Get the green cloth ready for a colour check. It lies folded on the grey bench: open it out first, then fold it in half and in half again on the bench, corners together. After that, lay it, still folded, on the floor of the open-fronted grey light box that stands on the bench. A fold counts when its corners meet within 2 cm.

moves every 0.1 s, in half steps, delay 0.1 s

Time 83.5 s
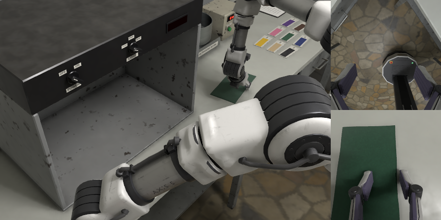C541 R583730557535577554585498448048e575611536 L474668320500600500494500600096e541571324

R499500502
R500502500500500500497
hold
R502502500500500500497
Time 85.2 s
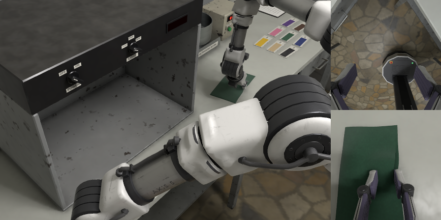C541 R581730558534577554585499448030e575611536 L474668320500600500494500600096e541571324

R500500502500500498500
R500500500500500498495
R498500500
R497500503500500498490
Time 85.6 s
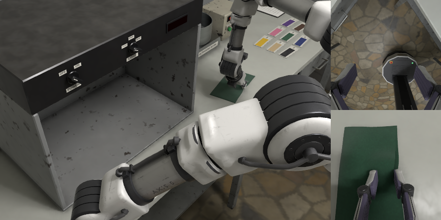C541 R581730558536576554585497447030e573611535 L474668320500600500494500600096e541571324

R497500503
R497500503498500499490
hold
R499500502498500500490
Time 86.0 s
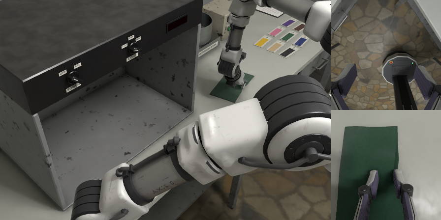C541 R580730559537576553585495447023e572611534 L474668320500600500494500600096e541571324

R500500500500500500500
hold
R502500500500500500497
hold
